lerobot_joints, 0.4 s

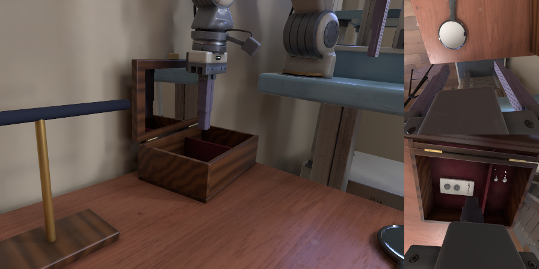R joints 10 21 131 0 28 69, 592 -241 104, 0 0 -100, -98 -19 0, 0. L joints -24 -3 124 0 59 24, 542 66 262, 0 0 -100, 0 -100 0, 80. Torso joints 655. Camera 1026 130 249, -73 -63 -28, -67 74 6
{"right_j1.pos": 10.1, "right_j2.pos": 21.0, "right_j3.pos": 131.3, "right_j4.pos": -0.4, "right_j5.pos": 27.7, "right_j6.pos": 69.2, "right_grip.pos": 0, "left_j1.pos": -24.4, "left_j2.pos": -2.8, "left_j3.pos": 123.9, "left_j4.pos": 0.0, "left_j5.pos": 58.9, "left_j6.pos": 24.4, "left_grip.pos": 100, "t1.pos": 655.0}

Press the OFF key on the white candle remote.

{"right_j1.pos": 9.4, "right_j2.pos": 22.8, "right_j3.pos": 130.0, "right_j4.pos": -0.4, "right_j5.pos": 27.2, "right_j6.pos": 69.9, "right_grip.pos": 0, "left_j1.pos": -24.4, "left_j2.pos": -2.8, "left_j3.pos": 123.8, "left_j4.pos": 0.0, "left_j5.pos": 58.9, "left_j6.pos": 24.4, "left_grip.pos": 100, "t1.pos": 655.0}
